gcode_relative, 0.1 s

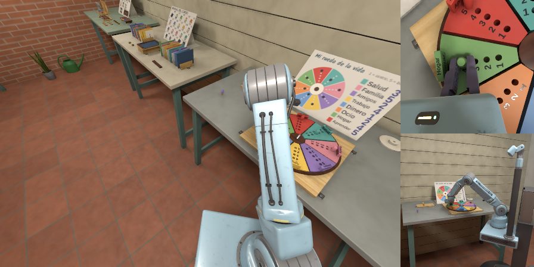R 646 -128 900, 32 -67 -67, -91 -42 0, 15. Base. Camera 17 197 1448, 64 11 -76, 16 -99 0

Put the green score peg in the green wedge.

G91 G1 X0.0 Y0.0 Z0.0 A0.0 B0.0 C0.0 S26.7
